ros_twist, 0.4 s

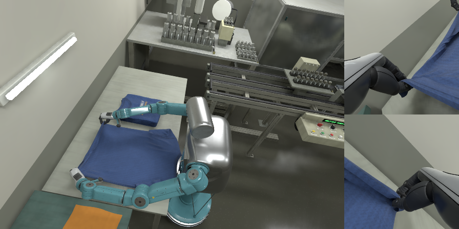R 790 -188 57, 40 0 -92, 92 1 40, 0, tips 16 36 126, 22 51 126, 6 50 127. L 785 238 56, 45 -27 -85, -73 44 -53, 0, tips 17 -40 125, 20 -52 126, 6 -48 126. Base. Camera 267 682 1219, 1 -69 -73, -98 -15 13

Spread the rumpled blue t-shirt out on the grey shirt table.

right_twist: {linear: {x: 0.053, y: -0.002, z: -0.031}, angular: {x: 0.02, y: -0.11, z: 0.00}}
right_gripper: {position: 0.000}
right_thumb: {thumb_x: 0.000, thumb_y: 0.000, thumb_z: 0.000}
right_index: {index_x: 0.000, index_y: 0.000, index_z: 0.000}
right_middle: {middle_x: 0.000, middle_y: 0.000, middle_z: 0.000}
left_twist: {linear: {x: 0.055, y: 0.000, z: -0.031}, angular: {x: -0.02, y: -0.03, z: 0.55}}
left_gripper: {position: 0.000}
left_thumb: {thumb_x: 0.000, thumb_y: 0.000, thumb_z: 0.000}
left_index: {index_x: 0.000, index_y: 0.000, index_z: 0.000}
left_middle: {middle_x: 0.000, middle_y: 0.000, middle_z: 0.000}
cmd_vel: {linear: {x: 0.000, y: 0.000}, angular: {z: 0.000}}
